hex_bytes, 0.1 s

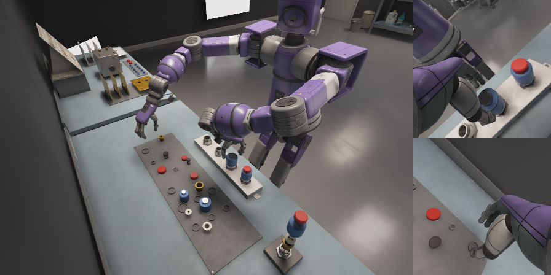R -276 653 808, 0 100 0, -68 1 -73, 53, tips 15 13 124, 24 81 125, 6 81 125, -10 40 66. L 100 684 689, -3 100 -1, -93 -3 -36, 62, tips 16 -8 125, 23 -85 125, 6 -85 125, -10 -41 65. Base. Camera 789, -1 65 76, 100 2 0

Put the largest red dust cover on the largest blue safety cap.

85E81F8447FC7FE7E371F80080080080080080080080080080080080081681E7CE8007FA62B5AD7F27F8800800800800800800800800800800800800800
